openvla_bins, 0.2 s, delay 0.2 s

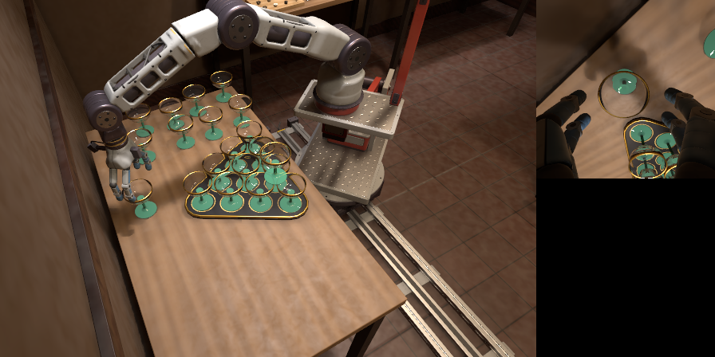R -386 7 1066, 3 67 74, 16 -74 65, 104, tips 18 -60 147, 18 60 147, -18 60 147, -18 -60 147. Base. Camera 927, -2 -67 -75

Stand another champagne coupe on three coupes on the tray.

128 128 128 128 128 128 212 128 128 128 128 128 128 128 128 128 128 128 128 128 128 128
